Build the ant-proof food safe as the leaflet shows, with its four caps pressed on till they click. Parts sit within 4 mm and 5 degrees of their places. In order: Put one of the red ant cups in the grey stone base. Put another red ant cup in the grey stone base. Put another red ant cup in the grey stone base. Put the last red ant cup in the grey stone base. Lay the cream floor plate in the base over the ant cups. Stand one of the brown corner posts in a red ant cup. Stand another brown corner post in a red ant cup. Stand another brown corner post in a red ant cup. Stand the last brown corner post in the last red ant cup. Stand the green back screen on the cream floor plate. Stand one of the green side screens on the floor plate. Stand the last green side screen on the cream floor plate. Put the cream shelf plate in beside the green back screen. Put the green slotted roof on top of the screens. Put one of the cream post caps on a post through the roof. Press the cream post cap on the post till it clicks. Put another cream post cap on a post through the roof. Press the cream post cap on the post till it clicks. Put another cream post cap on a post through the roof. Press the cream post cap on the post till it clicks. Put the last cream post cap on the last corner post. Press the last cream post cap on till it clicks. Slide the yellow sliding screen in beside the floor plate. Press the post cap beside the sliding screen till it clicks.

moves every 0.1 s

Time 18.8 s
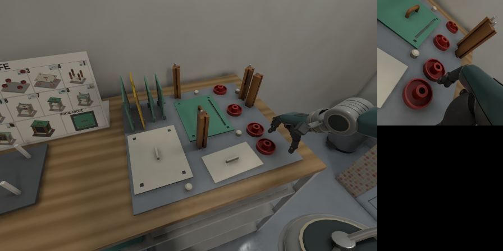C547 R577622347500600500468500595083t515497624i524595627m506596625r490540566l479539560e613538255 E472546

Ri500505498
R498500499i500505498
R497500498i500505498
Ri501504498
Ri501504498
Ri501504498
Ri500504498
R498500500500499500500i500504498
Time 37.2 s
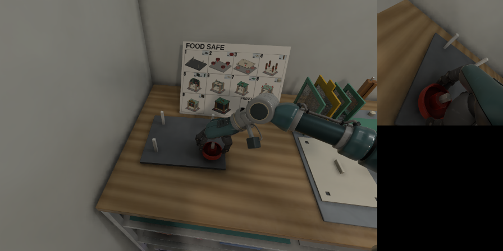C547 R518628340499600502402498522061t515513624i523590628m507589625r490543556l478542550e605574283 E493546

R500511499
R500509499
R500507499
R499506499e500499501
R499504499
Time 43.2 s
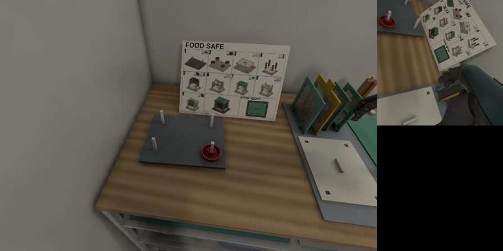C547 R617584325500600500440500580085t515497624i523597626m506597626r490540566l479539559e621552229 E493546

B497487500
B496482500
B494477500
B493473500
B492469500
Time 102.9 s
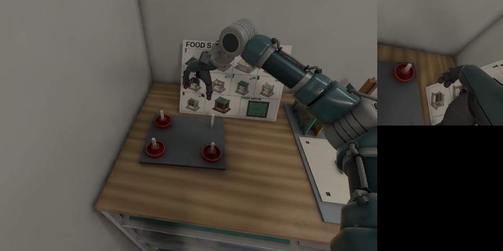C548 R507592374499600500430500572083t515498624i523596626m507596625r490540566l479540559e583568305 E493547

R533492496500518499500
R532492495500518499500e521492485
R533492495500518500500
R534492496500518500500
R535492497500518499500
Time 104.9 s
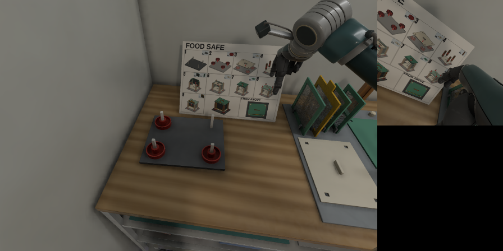C548 R565581369500600500531500595083t515498624i523596626m507596625r490540566l479540559e606561284 E493547

R499499498
hold
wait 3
B499498500
B499494500
B497490500
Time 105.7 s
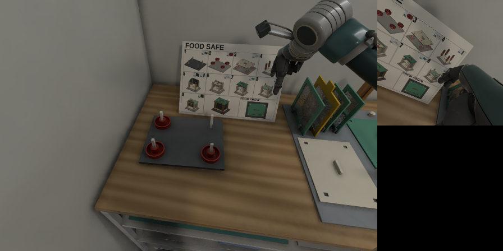C548 R565580369500600500531500595083t515498624i523596626m507596625r490540566l479540559e606560284 E493547

B496486500
B495482500
B495477500
B494473500
B492470500
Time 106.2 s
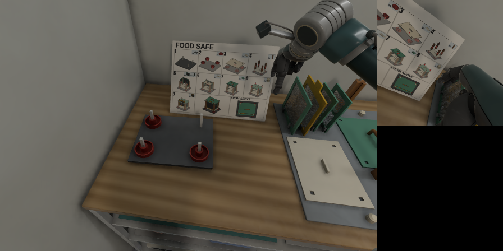C548 R565581369500600500531500595083t515498624i523596626m507596625r490540566l479540559e605560283 E493547

B491467500
B490464500
B490460500
B489457500
B488455500
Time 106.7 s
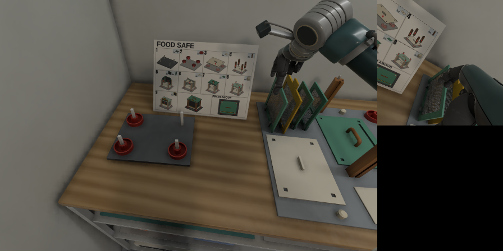C548 R565581369500600500531500595083t515498624i523596626m507596625r490540566l479540559e604560284 E493547

B487453500
B487451499
B487448499
B487447500
B486445501
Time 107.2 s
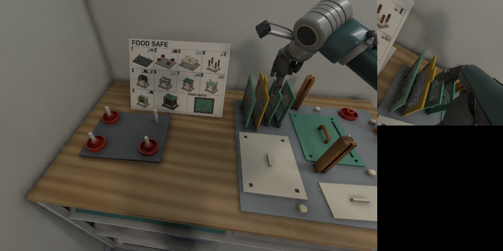C548 R565581369500600500531500595083t515498624i523596626m507596625r490540566l479540559e603560284 E493547

B485445500
B485444500
B485444499
B486444500
B486444500
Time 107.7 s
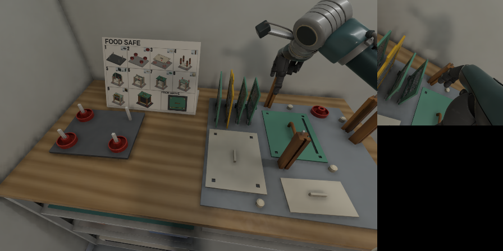C548 R565581369500600500531500595083t515498624i523596626m507596625r490540566l479540559e603560284 E493547

B486445500
B486446500
B486448500
B487449500
B487451500
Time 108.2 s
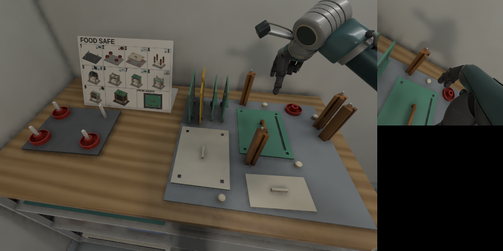C548 R565581369500600500531500595083t515498624i523596626m507596625r490540566l479540559e603560284 E493547

B488453500
B488455500
B489458500
B490461500
B491465500
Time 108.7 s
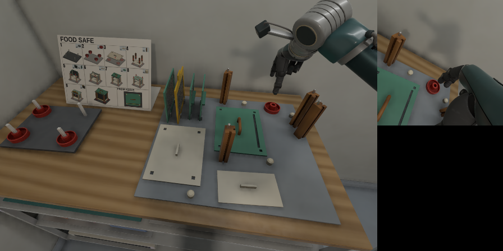C548 R565581369500600500531500595083t515498624i523596626m507596625r490540566l479540559e604560284 E493547

B492468500
B492471500
B493475500
B494479500
B496483500
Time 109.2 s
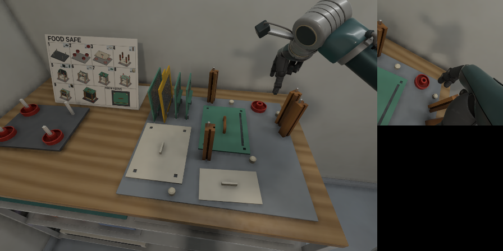C548 R565581369500600500531500595083t515498624i523596626m507596625r490540566l479540559e605560284 E493547

B497487500
B498491500
hold
hold
hold
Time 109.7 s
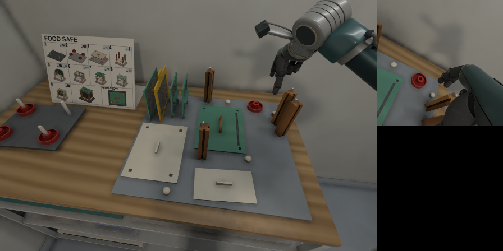C548 R565581369500600500531500595083t515498624i523596626m507596625r490540566l479540559e606560284 E493547

E497499
E480491
E454478
E432468
E431467
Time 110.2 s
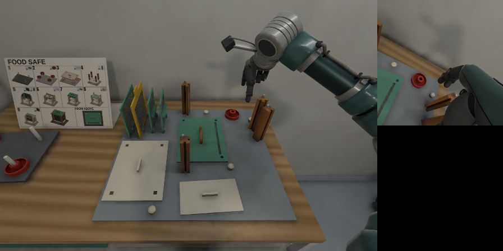C543 R539582378500600500514500599083t515498624i523596626m507596625r490540566l479540559e594562301 E483542

E451477
hold
hold
hold
hold
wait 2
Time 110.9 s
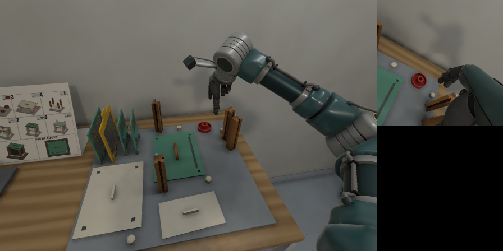C539 R520584382500600500501500600083t515498624i523596626m507596625r490540566l479540559e584564313 E475538

R499503504500501500500
R498508510
R496515519500503500500
R494518527501504500500
R492523535501505500500
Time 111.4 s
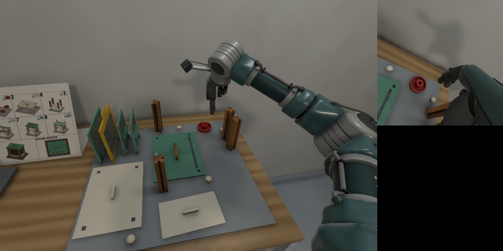C539 R518590391500600500505500600083t515498624i523596626m507596625r490540566l479540559e580566316 E475538

R491526541500505500500
R491527541500505500500
R492526537501505500500
R495525530502505499500
R497525523
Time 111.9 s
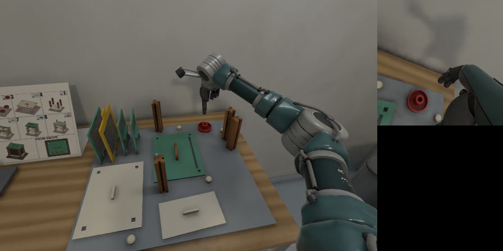C539 R515604410500600499514501599083t515498624i523596626m507596625r490540566l479540559e566570323 E475538

R498523516501502500500e486505505
R498523511
R500524508
R502527506
R503527505
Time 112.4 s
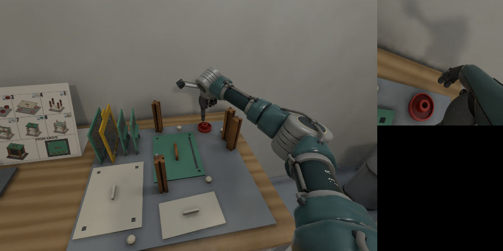C539 R515617416500600499515501599083t515498624i523596626m507596625r490540566l479540559e562574324 E475538

R502526504
R502525504
R502523503
R502517502
R502511501
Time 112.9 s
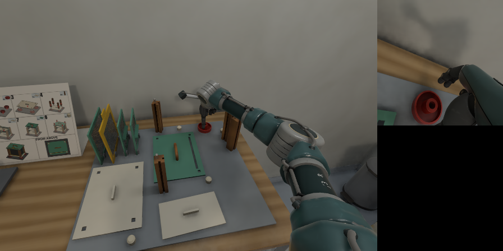C539 R516629418500600500515501599083t515498624i523596626m507596625r490540566l479540559e560579324 E475538

hold
hold
R499499498
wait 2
R499503499
R500508499
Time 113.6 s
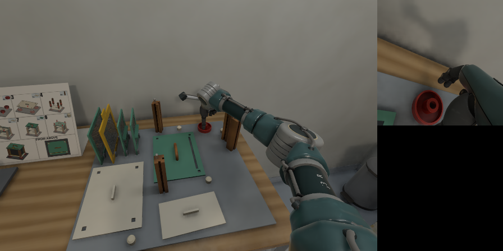C539 R517630419500600500515500599083t515498624i523596626m507596625r490540566l479540559e559580324 E475538

R500512499
R501513499
R501512499
R500511499
R500509499
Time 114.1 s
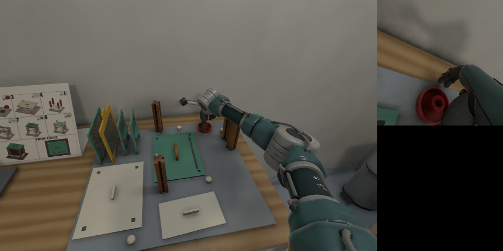C539 R517637419500600500515500599083t515498624i523596626m507596625r490540566l479540559e558583323 E475538

R500507499
R500503499501500500500
hold
hold
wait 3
R500498498
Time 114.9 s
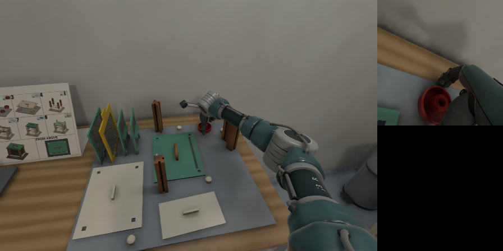C539 R517639419500600500515500599083t515498624i523596626m507596625r490540566l479540559e558584323 E475538

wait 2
R500499499
hold
Rt500505500i500496500m500495500
hold
Rt500505500i500496500m500495500
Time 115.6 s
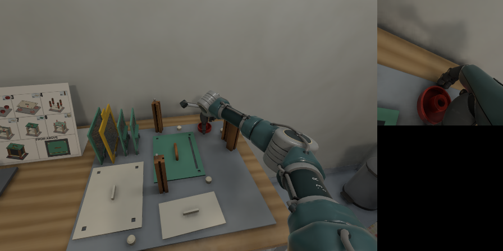C539 R517639419500600500515500599074t515502624i523592626m507591625r490540566l479540559e558584323 E475538

Rt500505500i500496500m500495500
Rt500505500i500496500m500495500
Rt500505500i500496500m500495500
Rt500505500i500496500m500495500
Rt500499500i500496500m499500500
Rt500499500i500496500
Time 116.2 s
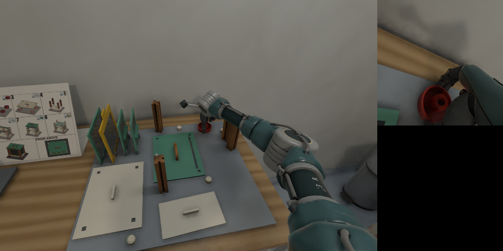C539 R517639419500600500515500599065t515506624i523586626m506586625r490540566l479540559e558584323 E475538

Rt500504500i500499500m500498500
Rt501516499i500495500m500493499r500500498l500500499
Rt502526497i500491499m500488498r500500497l500500497
Rt502528496i499488499m500487498
R500495498t502528496i499486499m500485498r500500497l501500498
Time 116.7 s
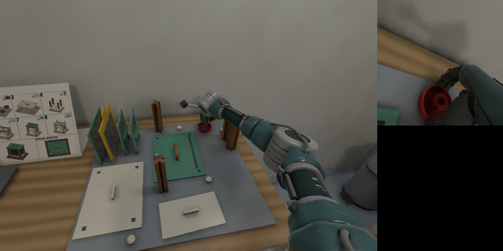C539 R517639419500600500515500599060t515510624i524585625m506585625r490540563l479540557e558584323 E475538

R499489497m500484497r500500497l501501498e501493502
R499481497i499486499l500500498
R499475496m500485497r500500497l500500498
R498471496
R497471495r500501497l500501498
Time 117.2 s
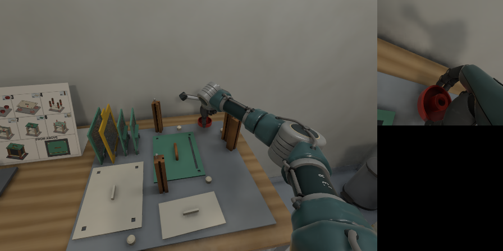C539 R517628418500600501515499599060t515509624i524584625m506585625r490540559l479540554e560579323 E475538

R495470493
R494467491
R493462488r500501498l500501498
R492456486
R492451484e503481502
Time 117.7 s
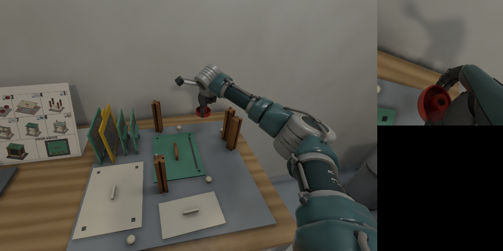C539 R513609413499600501515499599060t515509624i524584625m506585625r490542556l478542551e563574324 E475538

R491447483r499502499
R491448482
R489454483
R489463483499497500500
R489471482499493500500
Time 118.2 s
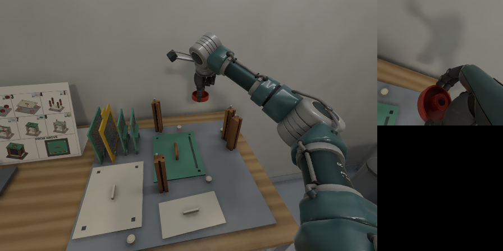C539 R509586405499600500512500599060t515509624i524584625m506585625r489543556l478542551e563564325 E475538

R490480480500489499500
R490488479500486499500
R490494479500483500500e513498495
R490498479500482500500
R489499479500482500500
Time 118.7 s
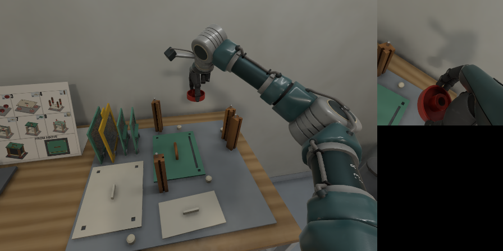C539 R504582395500600501485499599060t515509624i524584625m506585625r489543556l478542551e568562322 E475538

R487501478499482500500
R486501479499483501500
R488500479500483501500
R489499479500482500500
R489498478500482500500
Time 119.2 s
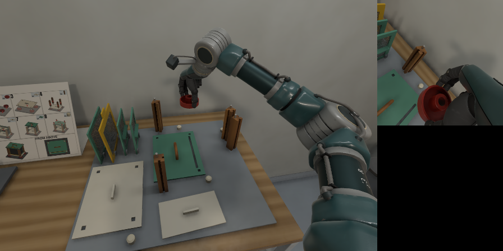C539 R498582385500600500455500589060t515509624i524584625m506585625r489543556l478542551e572564320 E475538

R488497479500483500500
R487498479500483500500
R487499479499483500500
R487499479499482500500
R488499480500482500500
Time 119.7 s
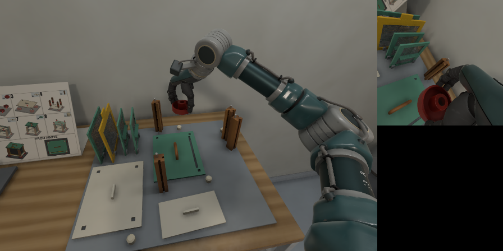C539 R492582376500600500433500574060t515509624i524584625m506585625r489543556l478542551e574565320 E475538

R489499481500482500500
R490499481500483500500
R490499481500483500500e501501499
R490500481500484500500
R491500482499486500500
